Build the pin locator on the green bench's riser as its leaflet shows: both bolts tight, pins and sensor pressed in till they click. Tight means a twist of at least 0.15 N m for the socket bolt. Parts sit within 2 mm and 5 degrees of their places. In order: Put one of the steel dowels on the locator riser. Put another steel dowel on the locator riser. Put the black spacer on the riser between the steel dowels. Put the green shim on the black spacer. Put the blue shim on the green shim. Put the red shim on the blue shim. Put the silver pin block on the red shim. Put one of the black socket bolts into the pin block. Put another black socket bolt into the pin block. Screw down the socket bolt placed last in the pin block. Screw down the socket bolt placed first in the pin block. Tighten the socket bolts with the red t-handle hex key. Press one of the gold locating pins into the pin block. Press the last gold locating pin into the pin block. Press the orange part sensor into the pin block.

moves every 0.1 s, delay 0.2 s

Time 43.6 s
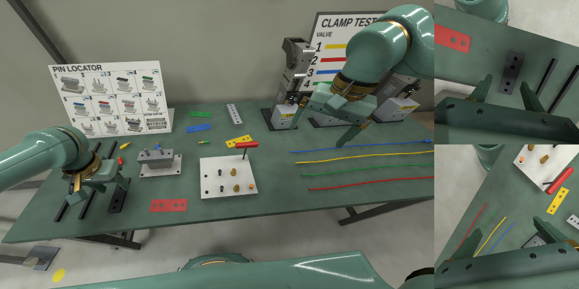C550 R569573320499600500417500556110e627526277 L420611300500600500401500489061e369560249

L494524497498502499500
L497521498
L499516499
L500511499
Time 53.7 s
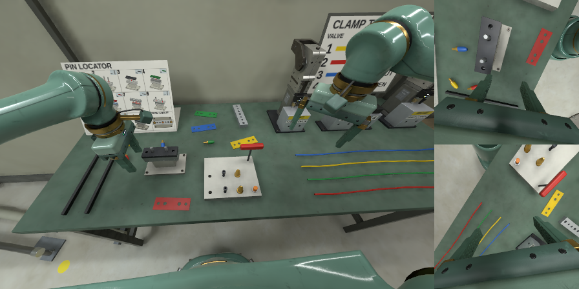C550 R569573320499600500417500556110e626526280 L441591314503600499509499400061e378544273

B506492568
B507491573
B507490576
B507490580
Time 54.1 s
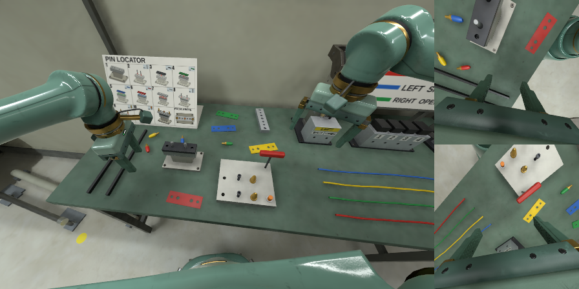C550 R569573320499600500417500556110e627526277 L441591314503600499509499400061e378544275

B507490580
B506490578
B506491575
B506491571
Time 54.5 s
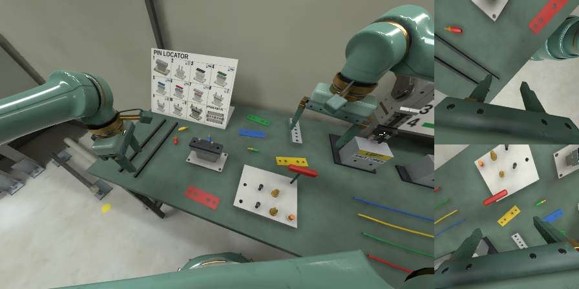C550 R569573320499600500417500556110e625526281 L441591314503600499509499400061e377544271

B506492565
B505493556
B504494547
B503495538
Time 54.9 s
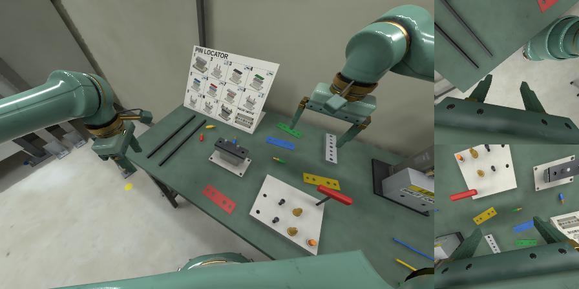C550 R569573320499600500417500556110e626526280 L441591314503600499509499400061e378544273

B502497527
B501498516
hold
hold
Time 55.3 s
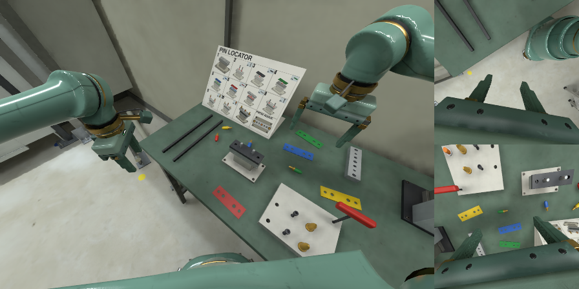C550 R569573320499600500417500556110e627526277 L441591314503600499509499400061e378544274

hold
hold
R506505505500508500460
R513512511500517500460
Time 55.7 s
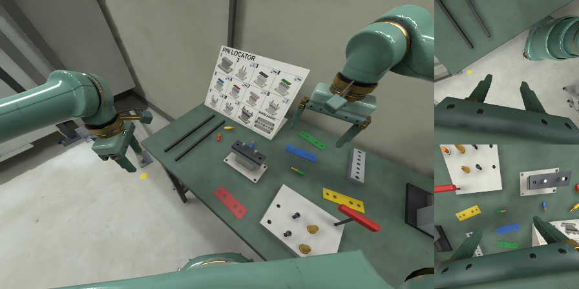C550 R569573320499600500417500556110e627526277 L441591314503600499509499400061e378544275

R520520518500526500460
R525524523500533500483
R528526524500536499500
R528526525500537499500
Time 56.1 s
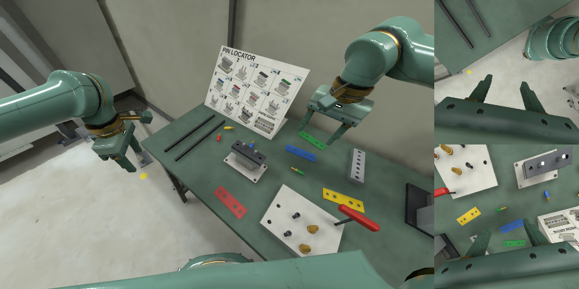C550 R575579326499600500437500578061e628530276 L441591314503600499509499400061e378544275

R528527526501538499500
R528527526501538499500
R529527525501538499500
R529527525501537500500
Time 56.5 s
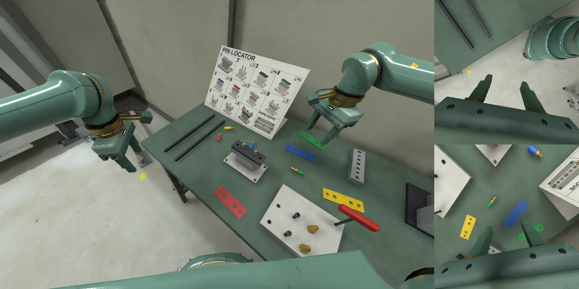C550 R586590336500600499481501598061e628534277 L441591314503600499509499400061e378544275

R528527526501537500500
R528526526501537499500
R527526525501537499500
R525524523501534499500
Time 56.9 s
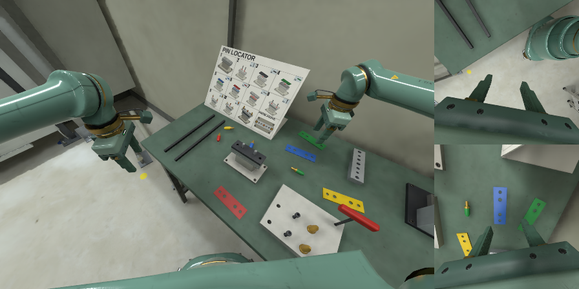C550 R599603348499600499542501591061e624540282 L441591314503600499509499400061e378544275

R520519518501526499500
R514513513501518499500
R507505507502510499500
hold
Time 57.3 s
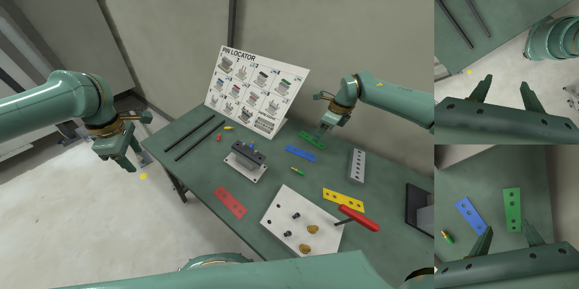C550 R609613357500600499577501563061e620545287 L441591314502600499509499400061e378544275

R500499500
R500500500500500500500
hold
hold
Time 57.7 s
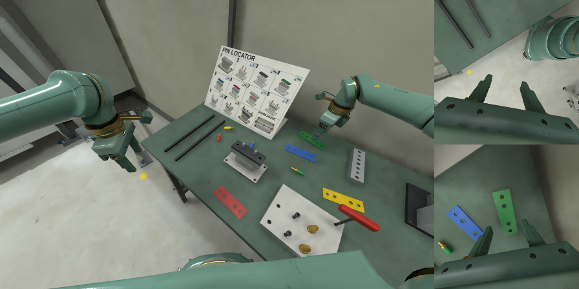C550 R611613358500600500581500559061e620545287 L441591314503600499509499400061e378544275

R499499499
hold
R499504502
R497514505
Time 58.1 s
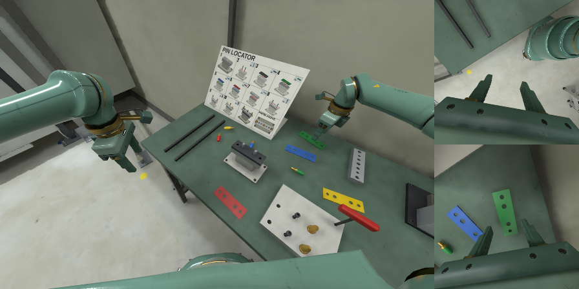C550 R611614358500600500581500559061e620545287 L441591314503600499509499400061e378544275

R496520506
R498520504
R500515501
R500511500
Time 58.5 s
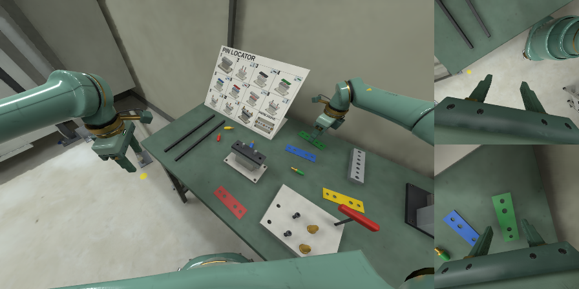C550 R609619360500600500581500559061e617548289 L441591314503600499509499400061e378544275

R500506500
R500503499
R500502499
R500502499500500499500
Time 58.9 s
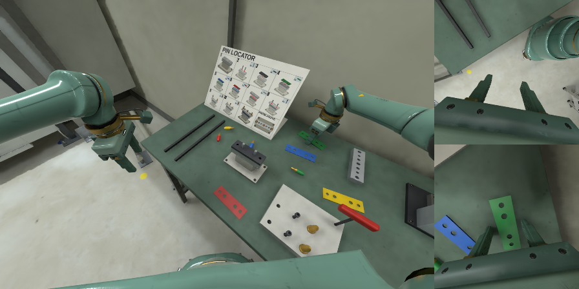C550 R609624360500600500581500559061e616550290 L441591314503600499509499400061e379544275

hold
hold
R500500499
R500499499500500500460
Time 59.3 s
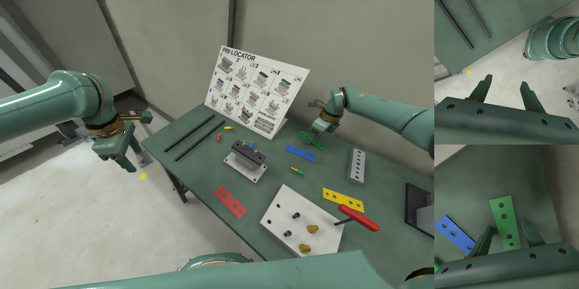C550 R609624360500600500581500559060e616550290 L441591314503600499509499400061e379544275

R500499500500500500460
R500499500500500499460
hold
R500499499500500500500
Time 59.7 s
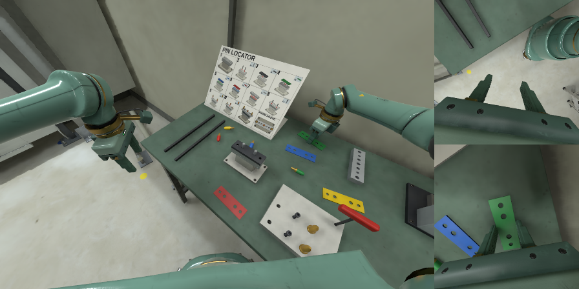C550 R609624360500600500581500559039e616550290 L441591314503600499509499400061e378544275

hold
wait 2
R500499500
R500497500
R500487500
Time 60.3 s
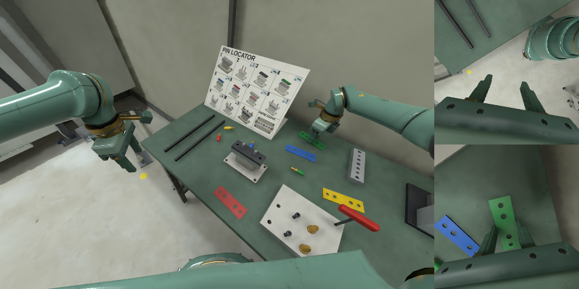C550 R609623360501600500581500559039e616550290 L441591314503600499509499400061e378544275

R500473499
R500458499
R499447499
R497445498
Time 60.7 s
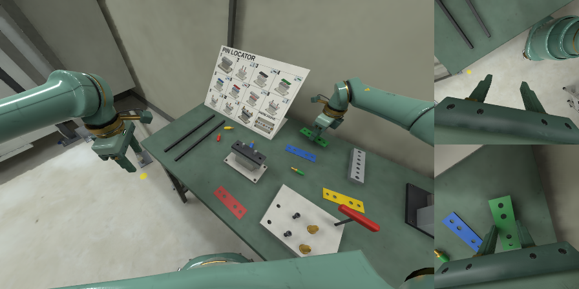C550 R609613360501600500581499559039e618545289 L441591314503600499509499400061e378544275

R493447497
R488455493500499500500
R482462490
R475470487499498500500
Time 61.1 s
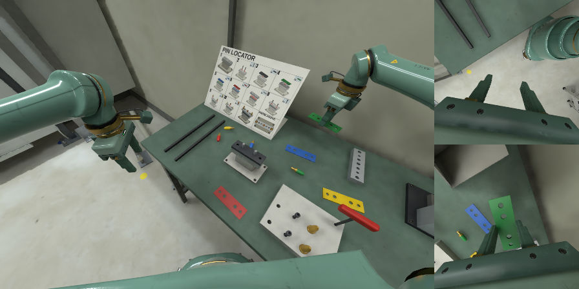C550 R607593359501600501581499559039e620538287 L441591314503600499509499400061e378544275

R469477485499497501500
R463487481499497501500
R457494478500497500500
R452500475500497500500
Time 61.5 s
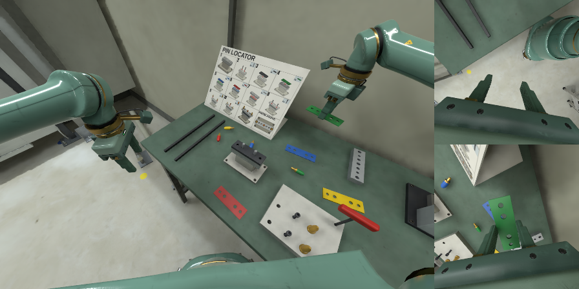C550 R596582354501600500579499562039e621532286 L441591314503600499509499400061e379544275

R448505473499496501500
R446508473499496501500e492501509
R445509473499496501500
R445508472500496501500
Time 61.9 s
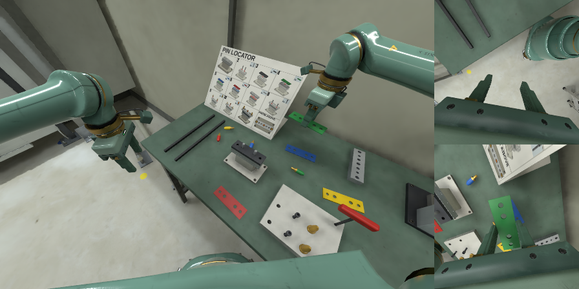C550 R573584342501600500575499566039e620533287 L441591314502600499509499400061e378544275

R445508472500495501500
R446508472499495501500
R446508472499496501500
R448508473500496501500
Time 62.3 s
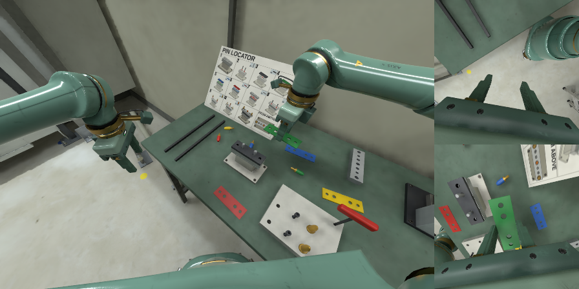C550 R549587331501600500571500571039e612535295 L441592314502600499509499400061e379544275

R451507475500496501500
R462505480
R474504486500498500500
R487502493
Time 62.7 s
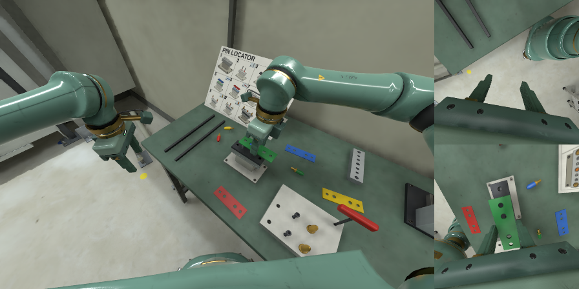C550 R530591321501600500567500574039e600538304 L441592314503600499509499400061e379544275

hold
hold
hold
R502501509
R505504517500500501500
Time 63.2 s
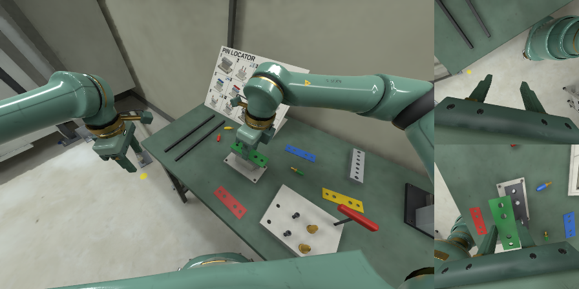C550 R526591319501600500566500575039e597539306 L441591314503600499509499400061e379544275

R506505520
R506505518
R503504511
R501505503
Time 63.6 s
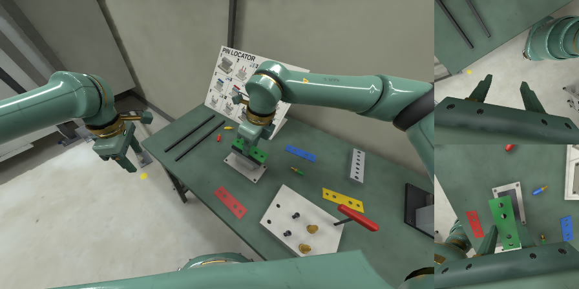C550 R528593326500600499566501575039e598540305 L441591314503600499509499400061e378544275

R500505499
R500505499
hold
hold
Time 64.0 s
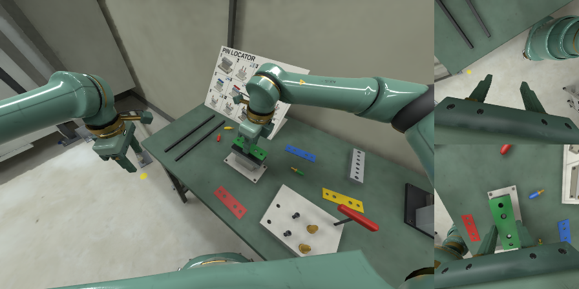C550 R529596328500600500566500575039e598541305 L441591314503600499509499400061e379544275

hold
hold
hold
hold
hold
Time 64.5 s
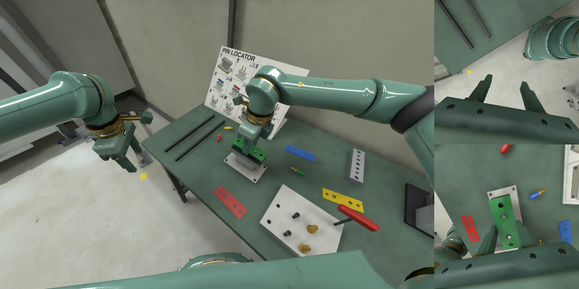C550 R529596328500600500566500575039e598541305 L441591314503600499509499400061e379544275

R500505499
R500510499
R500510499
R500506499
hold
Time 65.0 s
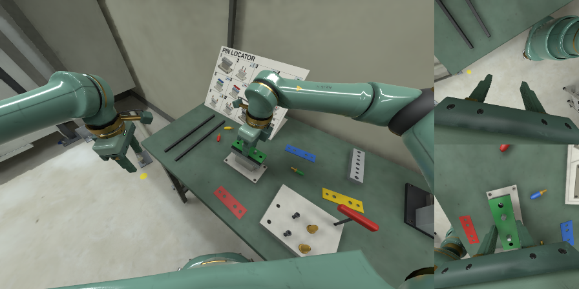C550 R529599328500600500566500575039e598542305 L441591314503600499509499400061e379544275

R500500499
hold
hold
R500500499500500500521
hold
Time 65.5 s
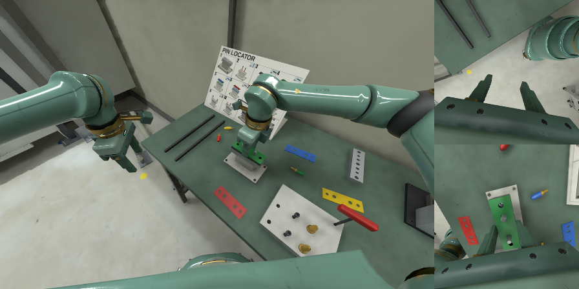C550 R529600328500600500566500575039e598543305 L441591314503600499509499400061e379544275

hold
hold
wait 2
R500487500
R501473500
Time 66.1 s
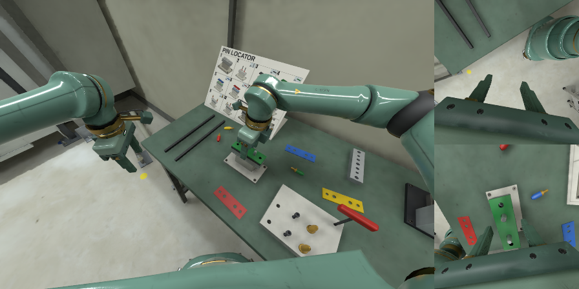C550 R529601328500600500566500575060e598543305 L441591314503600499509499400061e379544275

R504464501500499500500
R511466502
R526484505500498500500
R540504508500497500500
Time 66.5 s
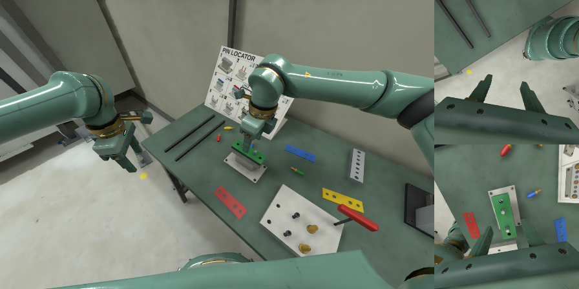C550 R530589328500600500566500575060e599538305 L441591314503600499509499400061e379544275

R549519510499497500500
R552525511500497500500
R553527510500496500500
R554527510500496499500
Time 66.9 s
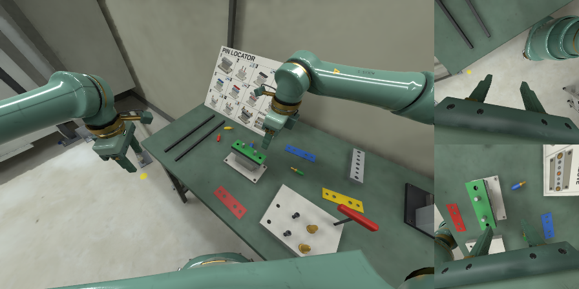C550 R550593332499600500562501578060e613537295 L441591314503600499509499400061e378544275

R553527511500497499500
R553527511500497500500
R552526510501496500500
R547523509501496499500
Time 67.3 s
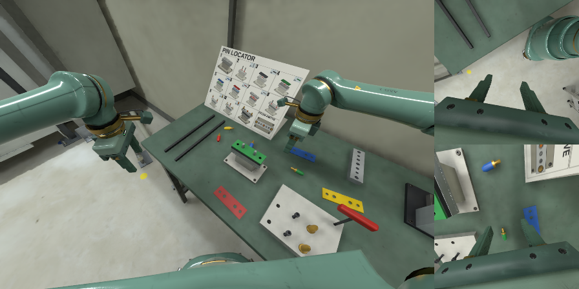C550 R571604336499600499558501581060e621540287 L441591314503600499509499400061e378544275

R536518507
R525512505500499500500
R513506502
hold
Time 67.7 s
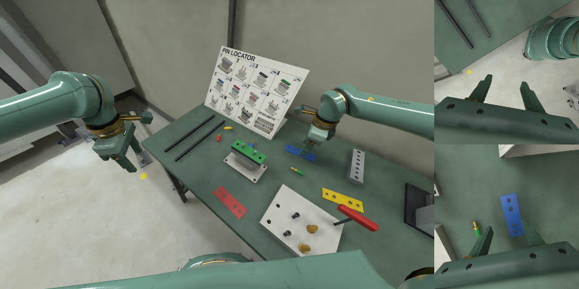C550 R589613340500600499555501584060e626543280 L441591314503600499509499400061e378544275

hold
R499499500
hold
hold
hold
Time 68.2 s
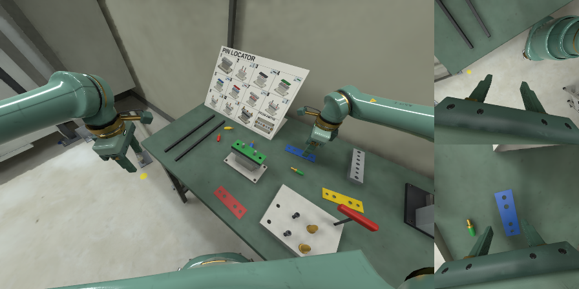C550 R591614340499600500554501584060e626543279 L441591314503600499509499400061e379544275

R499499500
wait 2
R500500500
hold
R500505502
R499514505500499499500
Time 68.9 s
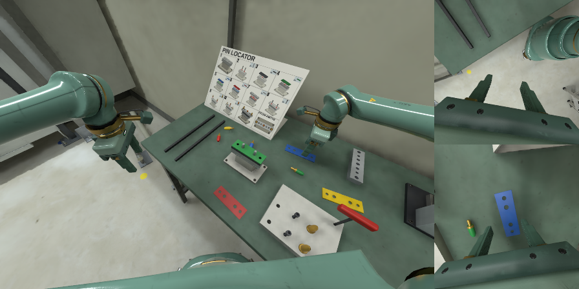C550 R591614341500600500555501584060e626543279 L441591314503600499509499400061e379544275

R498520506
R499520504
R500516501
R500510499
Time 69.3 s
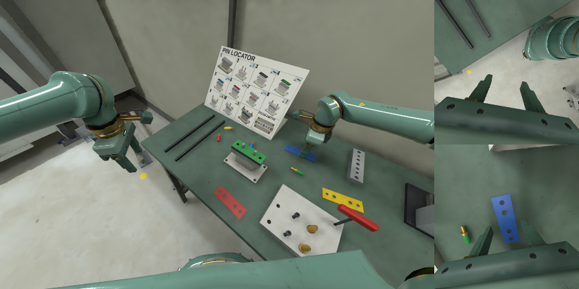C550 R590622343500600499554500584060e624546282 L441592314503600499509499400061e379544275

R500506499
hold
hold
hold
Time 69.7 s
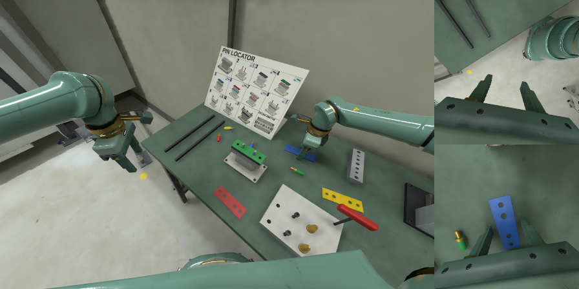C550 R590624343500600500554500584060e624548282 L441592314503600499509499400061e379544275

R500501500
R500500500500500499460
R500499500500500499460
R500500500500500500460
R500501500500500500490
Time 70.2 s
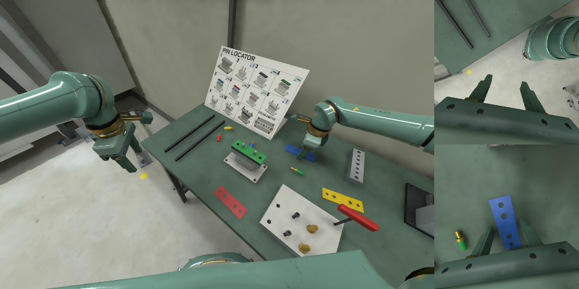C550 R590624343501600500554500584039e623547282 L441591314503600499509499400061e379544275

R500500500500500500490
R500500499500500500490
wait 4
R499488499
R495476498
R481469494500501500500
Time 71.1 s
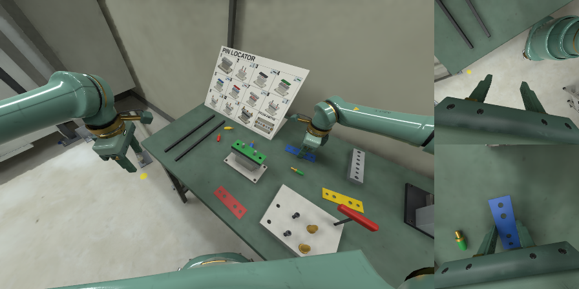C550 R590624343501600500554500584039e623547282 L441591314503600499509499400061e379544275

R466469488500502500500
R454471484500503500500
R449474481500504500500
R446475480500504501500
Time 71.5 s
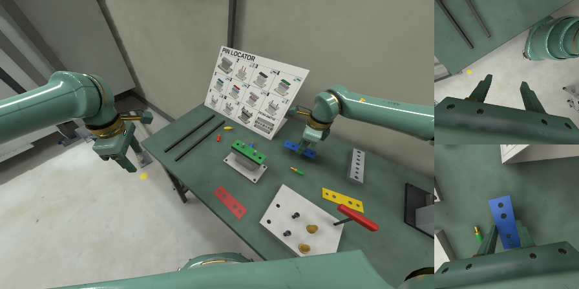C550 R580611339501600500556499583039e623543283 L441591314503600499509499400061e379544275

R446476480500504501500
R446476480499504501500
R446475480499503500500
R446475480500503500500
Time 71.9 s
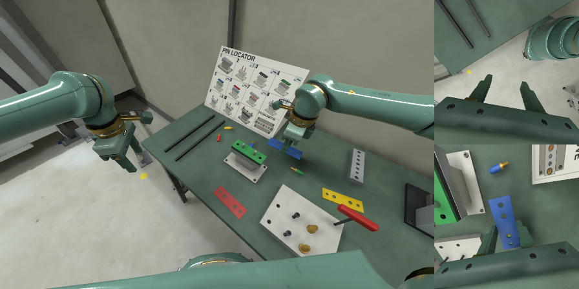C550 R557601331501600500561499580039e616541292 L441591314502600499509499400061e378544275

R447476480500504501500
R452481482500503501500
R459490485500502501500
R475502491
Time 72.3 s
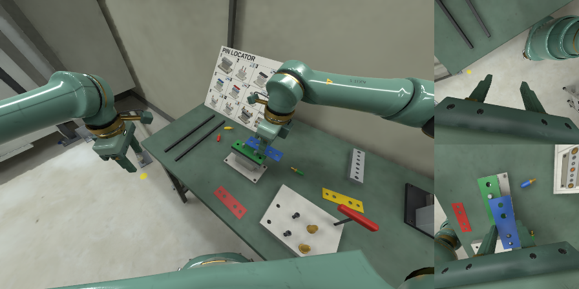C550 R537591324501600500564499577039e606538301 L441591314502600499509499400061e379544275

R489511496500501501500
R498510498
R500503499500500500500
hold
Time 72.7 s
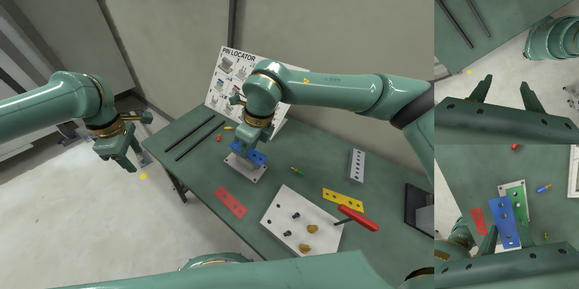C550 R525591320500600500566500575039e597540306 L441592314503600499509499400061e379544275

R500499500
hold
hold
R501500499
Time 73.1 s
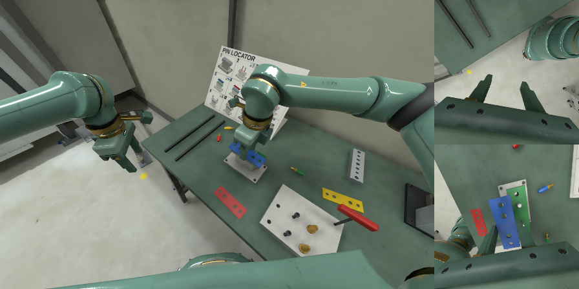C550 R525592320500600500566500575039e596540306 L441591314503600499509499400061e379544275

R501500499
hold
hold
R504500508
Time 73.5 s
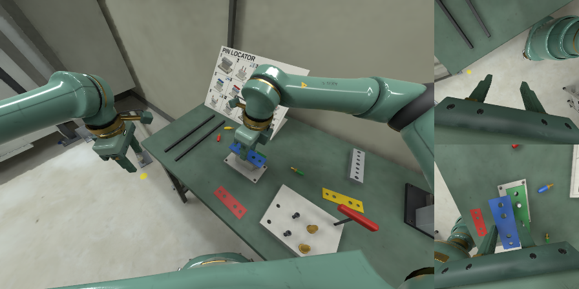C550 R525592320500600500566500575039e597540306 L441591314503600499509499400061e379544275

R508501517
R510502519
R508502517500500500500
R504502510
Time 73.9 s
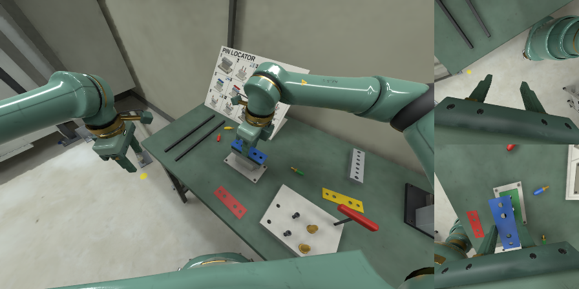C550 R528593325500600500566500575039e598540305 L441591314503600499509499400061e378544275

R501504503
R500505499
R501505499
hold
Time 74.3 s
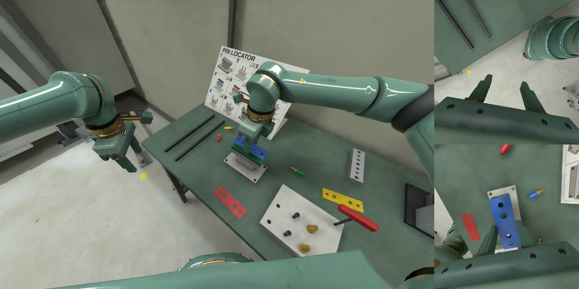C550 R529595328500600500566500575039e598540305 L441591314503600499509499400061e379544275

R500501500
hold
hold
R500504499
R501508499
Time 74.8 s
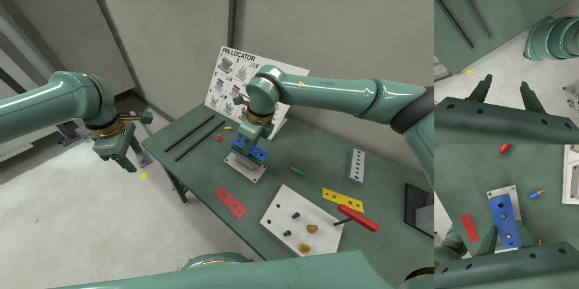C550 R529596328500600500566500575039e598541305 L441591314503600499509499400061e379544275

R501507499
R500504500
R500502500
hold
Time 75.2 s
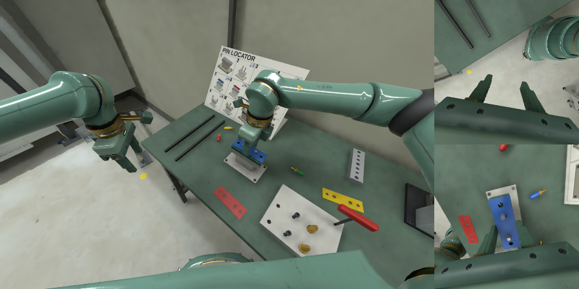C550 R529599328500600500566500575039e598543305 L441591314503600499509499400061e379544275

hold
R500500499500501500521
hold
hold
hold
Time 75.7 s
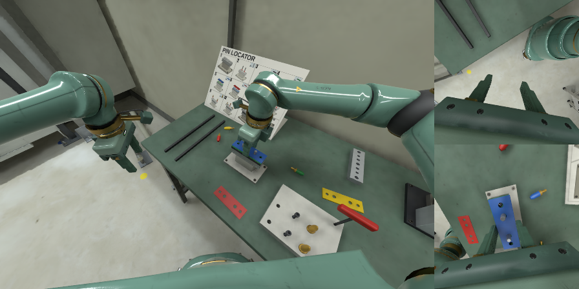C550 R529599328500600499567500574060e598543305 L441591314503600499509499400061e379544275

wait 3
R500486500
R499475497
R494478483
R487491467500502500500
